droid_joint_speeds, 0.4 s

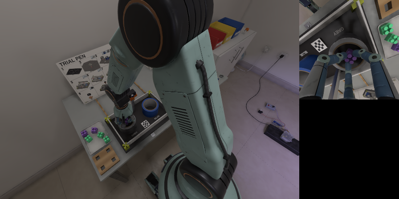R joints -9 18 127 -1 27 -20, 360 63 94, 1 1 -100, 86 50 1, 20, tips 0 -14 145, 19 8 146, -19 8 146. Torso joints 270. Base. Camera 30 163 710, 46 -38 -80, -63 -78 0

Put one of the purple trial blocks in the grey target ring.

[0.00, 0.00, 0.00, 0.00, 0.00, 0.00, 0.81, 0.000, -0.008, 0.000, 0.011, 0.005, 0.000, -0.011, 0.005, 0.000, 0.000, 0.000, 0.000, 0.000]
